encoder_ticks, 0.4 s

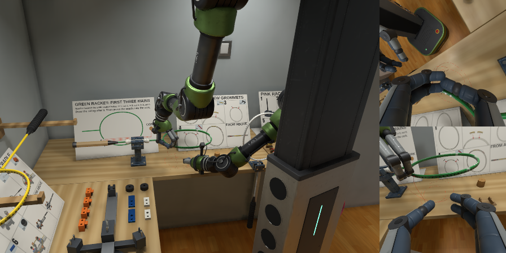R joints -70 5 45 -111 -45 -120, 406 79 882, 89 -24 -39, -28 -96 -5, 29, tips 0 -24 145, 12 22 146, -12 22 146. L joints -9 14 65 -15 -66 -134, 523 149 899, -30 -17 -94, 79 51 -35, 0, tips 0 5 128, 12 -4 130, -12 -5 130. Torso joints 845. Base. Camera -555 660 1561, 79 -45 -42, -49 -87 3
1256,2102,2560,787,1538,678,29,0,-24,145,12,22,146,-12,22,146,1947,2209,2792,1876,1300,523,0,0,5,128,12,-4,130,-12,-5,130,845,0,0,2048

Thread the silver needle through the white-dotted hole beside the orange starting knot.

1256,2102,2560,787,1538,679,29,0,-24,146,12,22,147,-12,22,147,1947,2209,2792,1876,1300,523,11,0,15,129,12,-14,130,-12,-14,130,845,0,0,2048
